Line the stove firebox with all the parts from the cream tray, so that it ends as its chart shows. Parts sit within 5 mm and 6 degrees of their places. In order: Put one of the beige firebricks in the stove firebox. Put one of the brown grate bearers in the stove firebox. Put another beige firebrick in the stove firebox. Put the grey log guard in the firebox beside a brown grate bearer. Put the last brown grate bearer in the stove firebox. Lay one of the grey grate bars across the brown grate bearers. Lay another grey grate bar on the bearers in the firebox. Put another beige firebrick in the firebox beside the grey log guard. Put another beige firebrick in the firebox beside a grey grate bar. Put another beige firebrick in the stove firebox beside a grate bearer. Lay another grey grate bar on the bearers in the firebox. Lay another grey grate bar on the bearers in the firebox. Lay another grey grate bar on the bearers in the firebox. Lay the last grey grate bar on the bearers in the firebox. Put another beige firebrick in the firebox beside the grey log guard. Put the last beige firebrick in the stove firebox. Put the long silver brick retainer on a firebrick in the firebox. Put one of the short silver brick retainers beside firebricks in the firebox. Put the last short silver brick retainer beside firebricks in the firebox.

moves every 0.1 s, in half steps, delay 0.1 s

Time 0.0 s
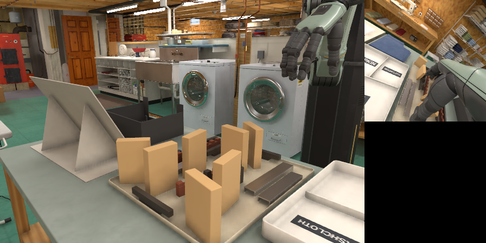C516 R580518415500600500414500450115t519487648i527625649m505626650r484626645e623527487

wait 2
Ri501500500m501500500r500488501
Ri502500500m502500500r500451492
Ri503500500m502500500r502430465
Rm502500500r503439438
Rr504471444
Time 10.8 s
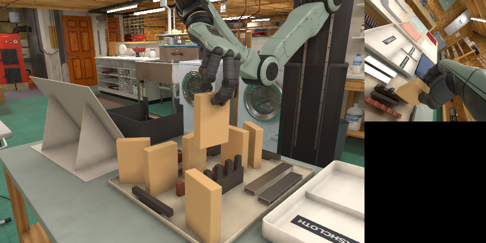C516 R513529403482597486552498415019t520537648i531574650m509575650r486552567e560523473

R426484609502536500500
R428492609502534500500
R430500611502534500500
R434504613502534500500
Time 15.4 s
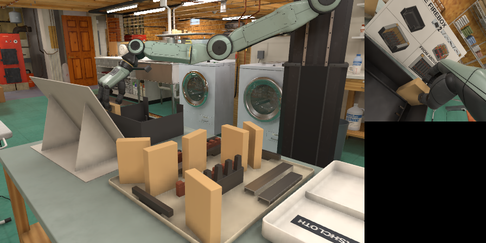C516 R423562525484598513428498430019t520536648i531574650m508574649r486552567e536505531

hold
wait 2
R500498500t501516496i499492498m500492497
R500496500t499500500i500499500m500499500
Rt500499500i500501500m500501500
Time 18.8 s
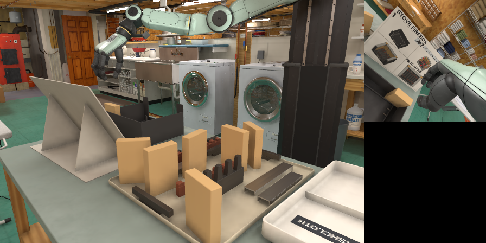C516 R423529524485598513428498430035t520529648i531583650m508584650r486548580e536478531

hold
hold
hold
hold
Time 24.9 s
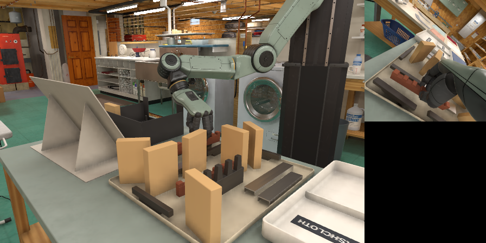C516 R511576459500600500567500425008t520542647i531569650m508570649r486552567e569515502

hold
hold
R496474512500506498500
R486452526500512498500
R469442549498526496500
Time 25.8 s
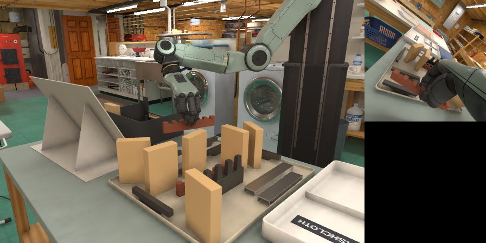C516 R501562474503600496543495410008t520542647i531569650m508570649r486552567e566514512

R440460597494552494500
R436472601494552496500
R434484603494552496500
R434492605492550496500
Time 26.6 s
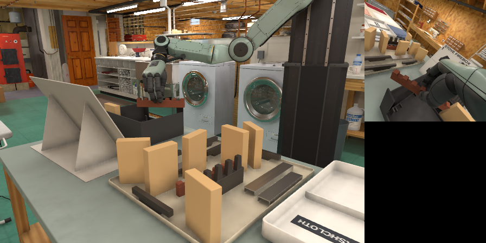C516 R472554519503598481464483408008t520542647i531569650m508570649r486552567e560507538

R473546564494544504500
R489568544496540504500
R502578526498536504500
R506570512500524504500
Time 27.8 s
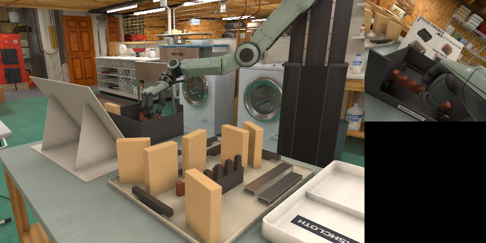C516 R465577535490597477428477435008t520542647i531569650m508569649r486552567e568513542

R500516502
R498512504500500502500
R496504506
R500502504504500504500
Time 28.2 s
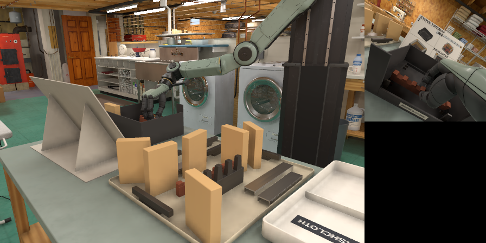C516 R465580536490596475428476435008t520542647i531569650m508569649r486552567e567512543

R504502500508500506500
R508502502
R508502502506500498500
R502506496512500488500t504527489i497485494
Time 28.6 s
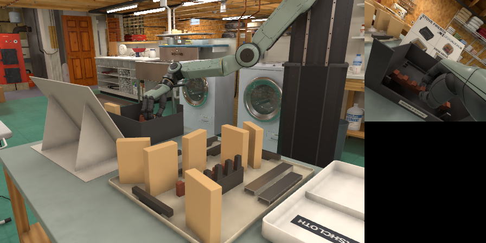C516 R465581536486597479429476434008t520542647i531569650m508569649r486552567e569514542

R494506492516500480500
R494506492516500480500
R496506492514500486500
R498504496508500492500
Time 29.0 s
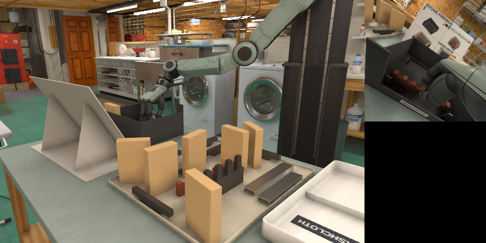C516 R465583535498599489427491433008t520542647i531569650m508569649r486552567e565511540

hold
hold
R504506500t503521492i498488495m499490495
R504504500t501507498i499496499m500497499
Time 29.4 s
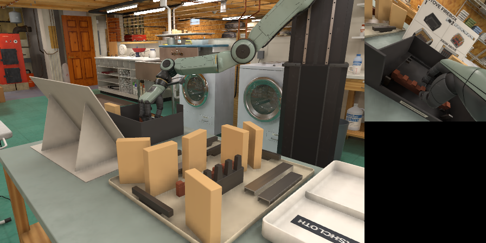C516 R464583535501600493426496432008t520542647i531569650m508569649r486552567e563510539

R504502500t500499500i500501500m500501500
R504502500
R504502500t500499500i500501500
R502498500t500499500m500500499
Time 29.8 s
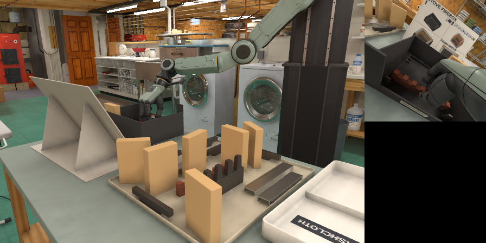C516 R465583535501600493426496432011t520541648i531571650m508571649r486552567e563510539

R502494500t500497500i500502500m500502500
R502488500
R500478500t500499500i500502499m500502500
R500470498500502500500m500501500
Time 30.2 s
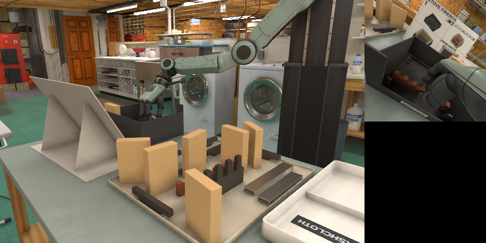C516 R465582535501600493426496432016t520538647i531573650m508573649r486552567e564511539

R506458484502506500500i500502500r500499502
R513450466502512500500t500499500m500501500r500497507
R519452450500520500500t500499501r500497508
R521458440500524500500r500498508
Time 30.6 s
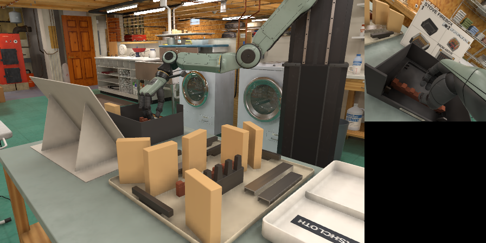C516 R466573532500600494423496436017t520538647i531575650m508574649r486551570e569515536

R523462436502526500500t500499501m500501501r500499506
R525460422502530498500
R530456407500536498500
R536458397502540500500
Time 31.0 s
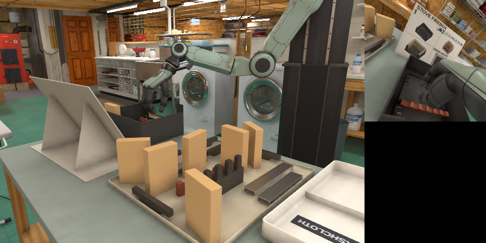C516 R471564517499600495411497454020t520537649i531575650m508576650r486548579e580523527

R542464391502540500500r500500501
R542472387502540498500
R542480389502540498500
R540484389500540498500
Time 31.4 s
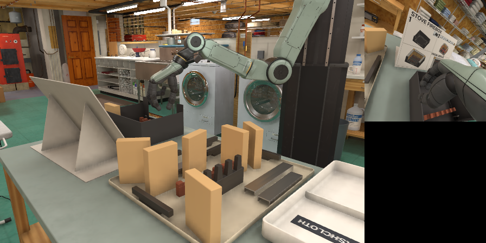C516 R480556493498600497401498483020t520537649i531575650m508576650r486548580e591529515

R540486389500538498500
R542486389502538498500
R544486385502540498500
R546488383500542498500
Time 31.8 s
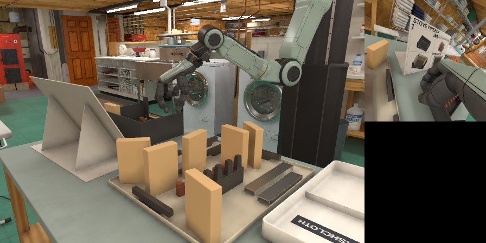C516 R490552469498600498401498514020t520537649i531575650m508576650r486548580e594529504

R546490381500542498500
R544492381502542496500
R540496389502538496500
R536502405500532498500
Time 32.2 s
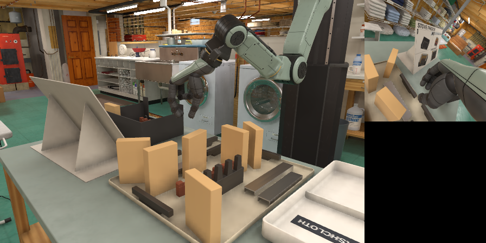C516 R500550443498600500411498546020t520537649i531575650m508576650r486548580e591523487

R525514436500522498500
R515522466500512498500
R506516488498506498500
hold
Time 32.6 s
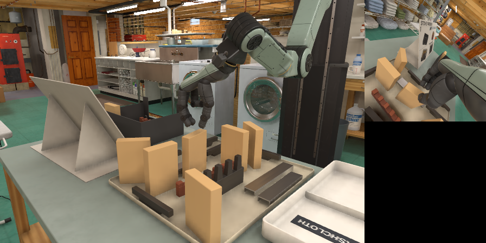C516 R507553428499600501421498561020t520537649i531575650m508576650r486548580e589517475

R498500500
hold
Rt500498500i500502500m500501500
R498508498t500495500i500506500m500505500
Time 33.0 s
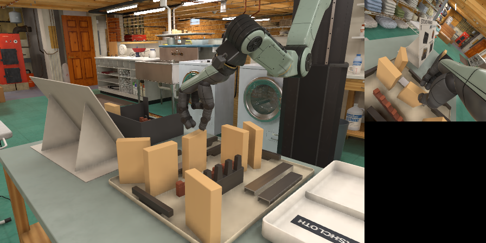C516 R506553427499600500421499562020t520537649i531575650m508576650r486548580e589517475

R494516498t500492500i500509500m500508500
R492520498
R492520496
R496528498
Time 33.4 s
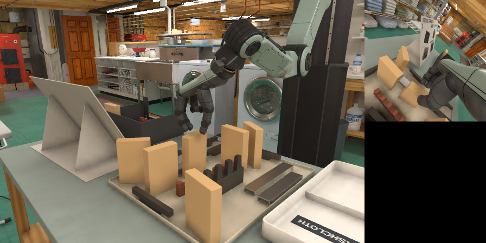C516 R505556427500600500421500562034t520530649i531583650m508583650r486548580e589516474

R500534500
R500522500
R500506500500500500500
hold
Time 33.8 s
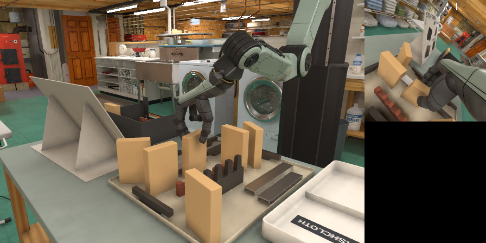C516 R505562427500600500421500562036t520529649i531584650m508584650r486548580e589517475

hold
Rt500503500i500499500m500497500
R502500502t500506500i500495500m500494500
hold
Rt500505500i500495500m500494500
Rt500504500i500495500m500494500
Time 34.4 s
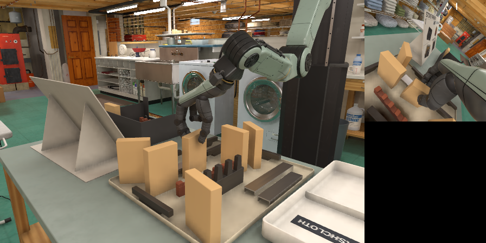C516 R505562427500600500421500562027t520533649i531581650m508579650r486548580e589517475

Ri500495500m500494500
Rt500499500i500495500m500499499
Rt500501500i499500500m500497499
Rt501514497i499495499m499493497r500500498
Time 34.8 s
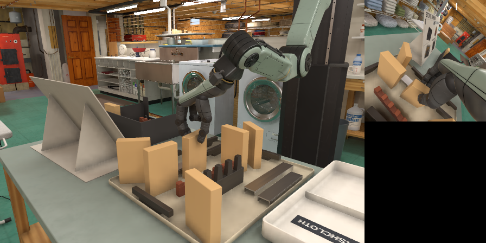C516 R505562427500600500421500562022t520534649i531576650m508575651r486548580e589517475

Rt502526492i498490497m499487495r500500496
Rt503534487i498485495m499483493
Ri498485494m499482492r500500496
R500498500i498484494m499481492r500500497
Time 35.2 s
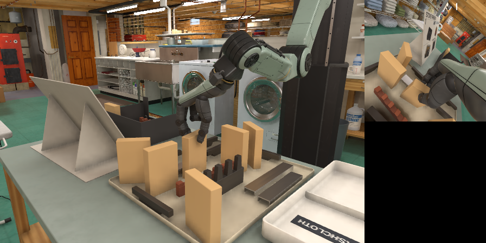C516 R505562427500600500421500562019t520537649i531575650m508575650r486548577e589517475

R500494500r500500497
R500486500r500501497
R500476500
R500464500r500501497
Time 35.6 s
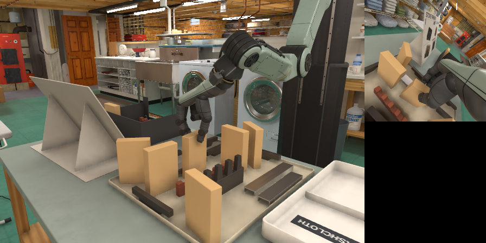C516 R505561427500600500421500562019t520537649i531575650m509575651r486549573e589517475

R502456500
R500468500r500501497
hold
hold
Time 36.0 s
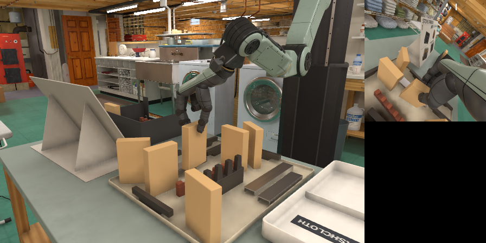C516 R505554427500600500421500562019t520537649i531575650m509575651r486550570e588516474

Rr500502499
R500492502
R496476512500494500500
R486460524500486500500
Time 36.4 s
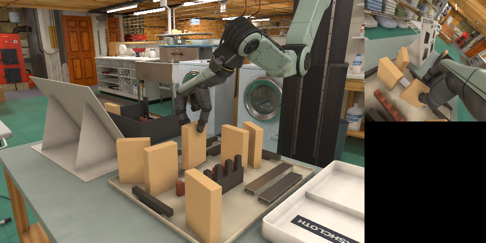C516 R505554427500600500421500562019t520537649i531575650m509575651r486552568e588516474

R467454547500474500500
R449456569500460500500
R435456585502452500500
R430458593502448500500
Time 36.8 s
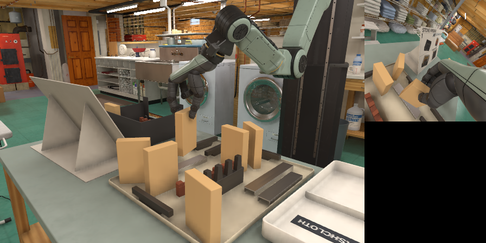C516 R498546436500600500411500545019t520537649i531575650m509575651r486552568e587519481

R430460595500446500500
R432462597500444502500
R432464595500444502500
R432466593500446502500
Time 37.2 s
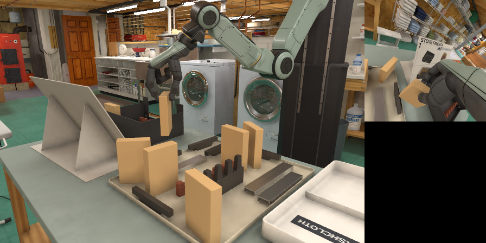C516 R482538457500600502400500504019t520537649i531575650m509575651r486552568e580520495

R432472595500446502500
R432478595500444500500
R432488593500444500500
R436498589500446502500
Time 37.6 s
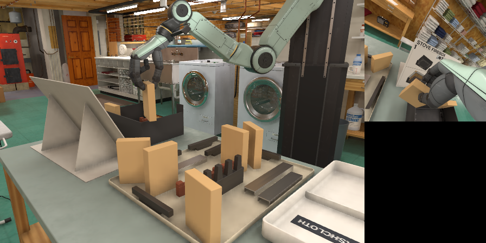C516 R466533478499600502407500462019t520537649i531575650m509575651r486552568e568515508

R451508571498456502500
R467512549498468500500
R486506524500482500500
R496498506
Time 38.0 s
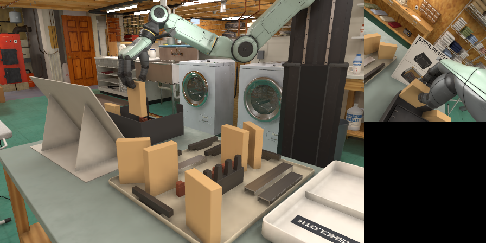C516 R455535493499600501426500433019t520537649i531575650m509575651r486552568e556506518

hold
hold
R502496500
R502504500
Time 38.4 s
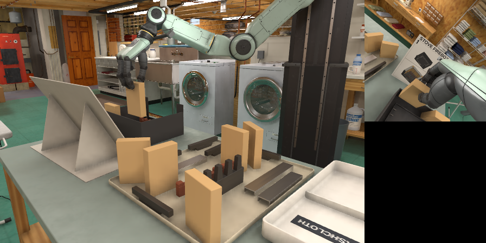C516 R454535494498600501427499431019t520537649i531575650m509575651r486552568e555505519

R502520500e502520500
R502534500e500538500
R502540500e500546500
R500536500e500542500
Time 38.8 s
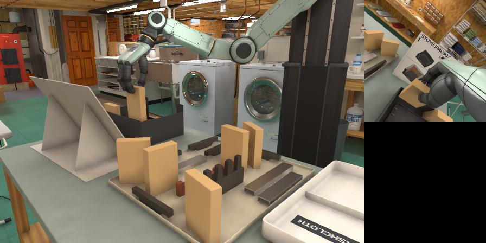C516 R454540494498600501427500431019t520537649i531575650m509575651r486552568e556509519

R502526500t504532487m498481491e498534500
R502510500
hold
hold
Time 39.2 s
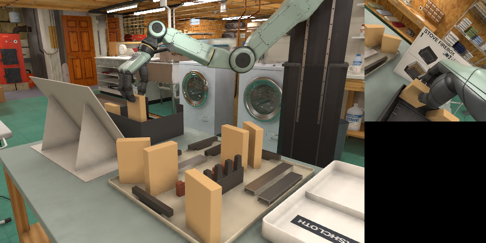C516 R454547494498600501427499431019t520537649i531575650m509575651r486552568e555517519

R502496500
hold
hold
R502506496498500504500
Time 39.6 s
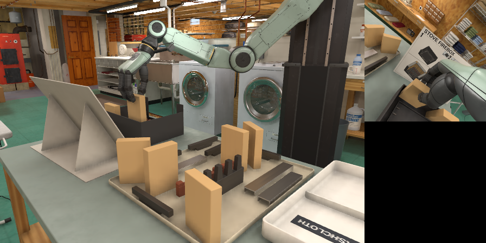C516 R454547494498600501427499431019t520537649i531575650m509575651r486552568e555516519

R504518490498498506500
R506530490498498504500
R506534492496500504500
R504536496
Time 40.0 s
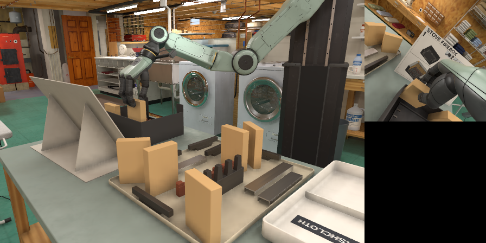C516 R454552492495600499428496431019t520537649i531575650m509575651r486552568e558519519

R504534498
R502526498500500500500
R500520498502500498500
R498512498504500498500
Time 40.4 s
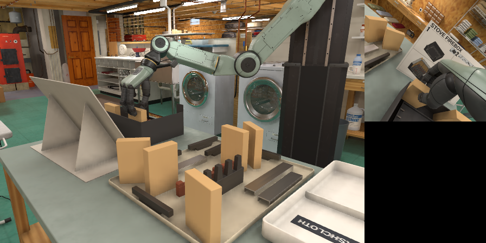C516 R455560492495600499428496431019t520537648i531575650m509575651r486552568e560521519

R498508498504500498500
hold
hold
hold
hold
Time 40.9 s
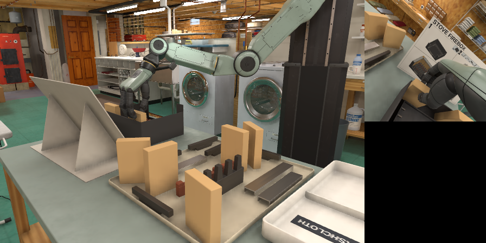C516 R454562492496600501428498431019t520537648i531575650m509575651r486552568e559520518

hold
R502498502
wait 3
R500500500t501518495i499491498m499489496
Rt500502500i500499500m500499500
R502498502t500499500i500501500m500501500
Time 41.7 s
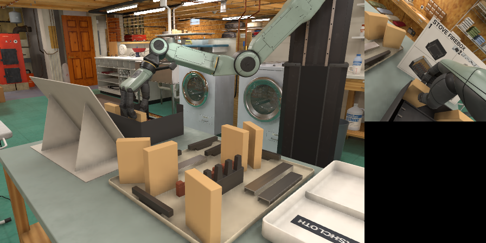C516 R454562492496600501428498431019t520537649i531575650m509575651r486552568e560520518

R502498502
R500494500t500500499i500501499m500501499
R500488500i500501500
R500478498t500496500i500504500m500504500
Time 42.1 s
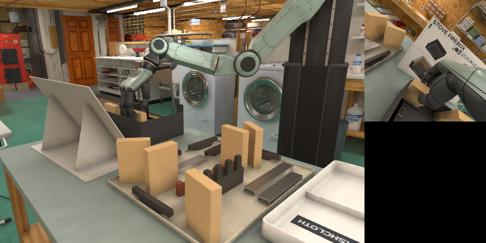C516 R455561492496600501428498431023t520534649i531577650m509577651r486552568e560520518

R502470496t500493500i499508500m499509499r500498505
R510466486500506498500t499494500m499507499r500497508
R521468470500514498500t499497500i500503500m499503499r500497508
R539480443500526500500i500499500r500499506
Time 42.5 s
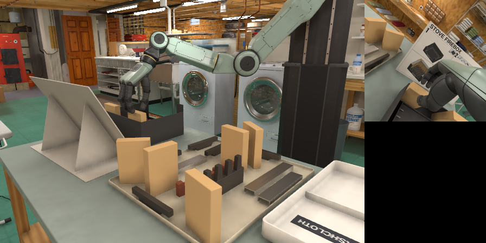C516 R455555491497600501426498432036t520529649i531584650m508584650r486550572e559520517

R555492417500538500500r500499504
R570500399500544498500t500501500m500499500
R574502391500548498500r500500502
R574508389500548498500
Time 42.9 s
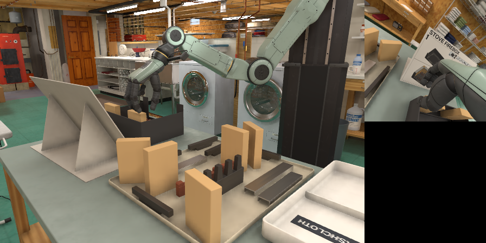C516 R467552474497600501411498454036t519528649i531583650m508584650r486548579e571529508

R572510389500548498500
R572508389500550498500
R572506387500550500500
R574508387500548500500
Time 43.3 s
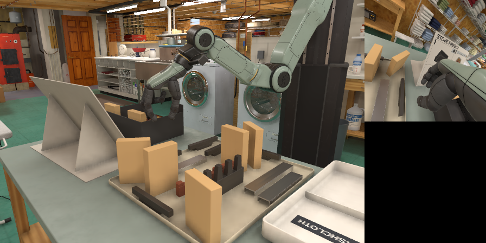C516 R483554450499600501400499491035t519529649i531583650m508583650r486549580e583533494

R572510389500548498500
R570512389498550498500
R570512389498550498500
R568512395500546498500
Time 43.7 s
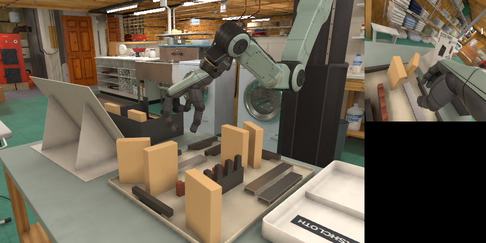C516 R500556426499600501404499529035t519529649i531583650m508583650r486549580e587529478

R566514403500542498500
R553520421500538500500
R535526441498534500500
R525532452498530500500
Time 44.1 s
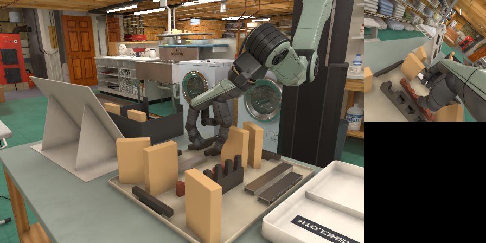C516 R514560405499600501420499559035t519529649i531583650m508583650r486549580e589518460

R517540468498522498500
R510546482498514498500
R504532492498508500500
hold
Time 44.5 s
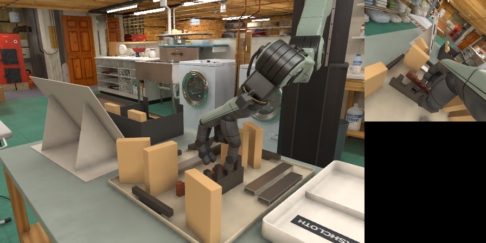C516 R518569397500600501432499573035t519529649i531583650m508583650r486549580e587509451

hold
R500500502
R500502500t500501500m500499500
R498516500t500504500i500496500m500496500
